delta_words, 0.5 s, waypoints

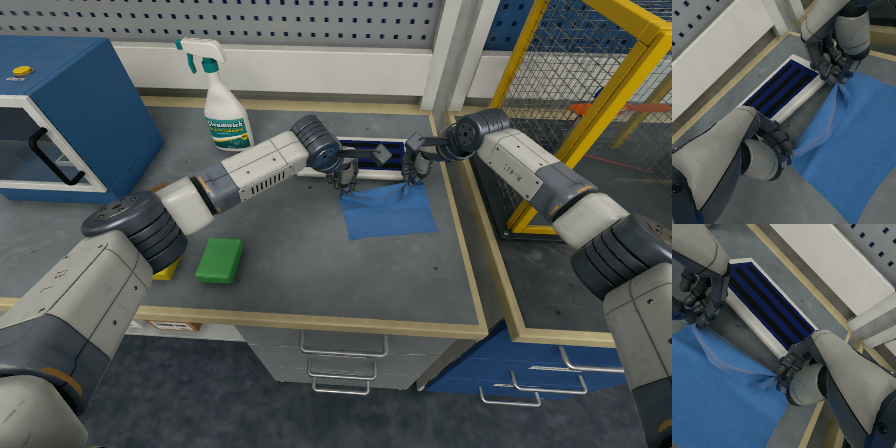R 170 466 498, -8 100 -3, -27 0 96, 0, tips 16 43 122, 21 56 124, 4 58 124, -12 53 122, -28 56 109. L 26 468 470, 9 100 -2, -28 0 -96, 0, tips 16 -45 121, 22 -58 125, 4 -56 124, -12 -53 121, -28 -55 109. Camera 1336, 0 78 62, 100 0 0

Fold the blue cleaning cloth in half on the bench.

R right 2 up 2 near 20 ccw 1t501505498i500495498m500498499r500500500l500500500 L right 1 down 6 near 7 ccw 2t500495498i499507498m500501499r500500500l500500500
